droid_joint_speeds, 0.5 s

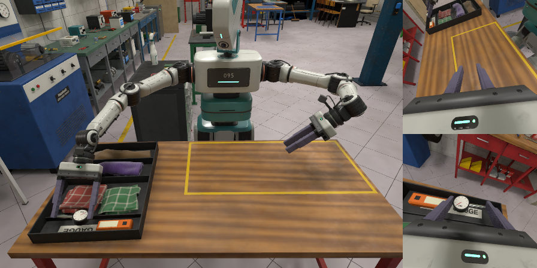R joints 87 44 -103 32 -64 31 -29, 767 -545 899, 77 -5 -64, 5 -99 14, 99. L joints 87 57 -81 79 -47 81 -80, 510 208 979, -4 -75 -67, -99 13 -9, 40. Torso joints 301. Base. Camera 1299 -106 1535, -85 -2 -53, -1 100 -2

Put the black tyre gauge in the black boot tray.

[-0.17, -0.11, 0.15, -0.22, 0.13, -0.03, -0.21, 0.26, 0.00, 0.00, 0.00, 0.00, 0.00, 0.00, 0.00, 0.69, 0.000, 0.000, 0.000, 0.000]
